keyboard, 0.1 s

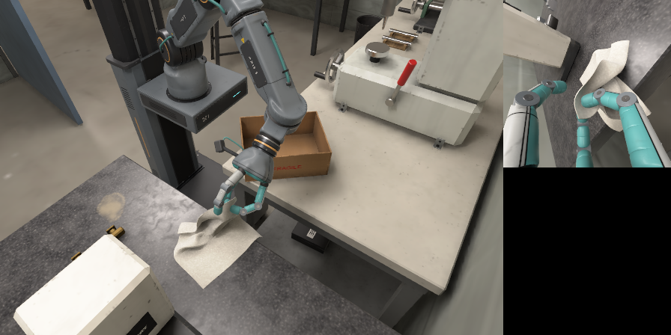R -67 584 411, -51 56 -65, 39 83 41, 23, tips 0 -43 147, 6 -4 131, -8 -3 131. Camera 771, -2 73 68, 100 3 0

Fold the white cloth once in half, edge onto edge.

> a2 r5 k1 e1 l2
